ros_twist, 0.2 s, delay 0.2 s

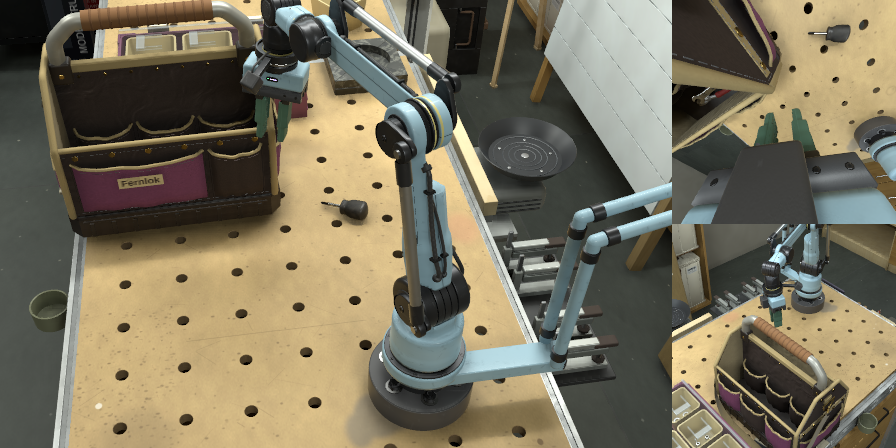R 376 176 232, -4 11 -99, -37 -93 -9, 24. Camera -702 251 1030, 72 -12 -68, -16 -99 1

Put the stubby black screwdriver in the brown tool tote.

twist: {linear: {x: 0.024, y: -0.108, z: -0.100}, angular: {x: -0.09, y: 0.08, z: 1.28}}
gripper: {position: 0.024}
